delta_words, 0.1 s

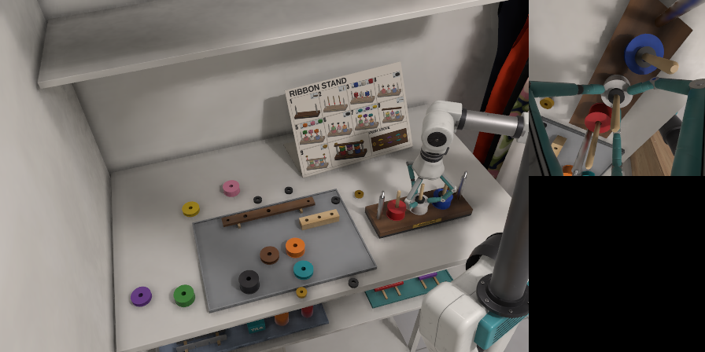R 397 1088 957, 0 100 1, 27 1 -96, 41, tips 0 -29 168, 22 13 167, -23 13 167. Base. Camera 1133, -5 70 71, 100 7 0

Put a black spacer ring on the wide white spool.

R up 38 tipaway 0 close 15t500508497i493496497m507496497 B500500500
